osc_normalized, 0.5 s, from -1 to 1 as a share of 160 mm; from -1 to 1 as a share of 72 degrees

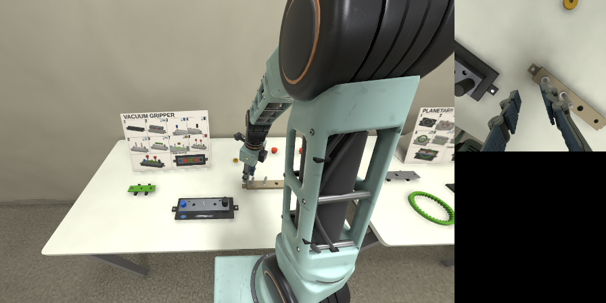R 399 30 122, 0 0 -100, 81 -58 0, 36. Base. Camera 1 133 675, 70 -2 -71, -2 -100 0

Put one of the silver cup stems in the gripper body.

[0.088, -0.102, 0.001, 0.002, 0.003, 0.268, 0.51, 0.000, 0.000, 0.000]
